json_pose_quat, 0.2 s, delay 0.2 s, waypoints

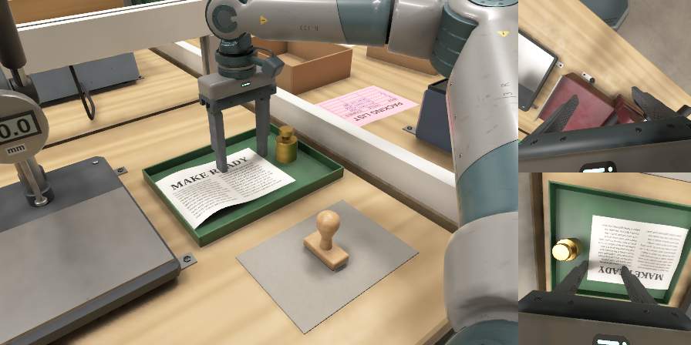R 363 -725 16, 1 1 -100, 71 71 1, 80. L 677 -79 245, 0 0 -100, 0 100 0, 128. Camera 214 -121 409, 16 -81 -57, -98 -17 -3
{"right": {"position": [0.363, -0.725, 0.016], "rotation": [0.001, 0.382, 0.924, 0.006], "gripper": 0.080}, "left": {"position": [0.677, -0.079, 0.245], "rotation": [0.001, 0.001, -1.000, -0.001], "gripper": 0.128}}

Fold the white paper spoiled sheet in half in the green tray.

{"right": {"position": [0.371, -0.717, 0.024], "rotation": [0.004, 0.382, 0.924, 0.010], "gripper": 0.064}, "left": {"position": [0.678, -0.079, 0.245], "rotation": [0.001, 0.000, -1.000, 0.000]}}
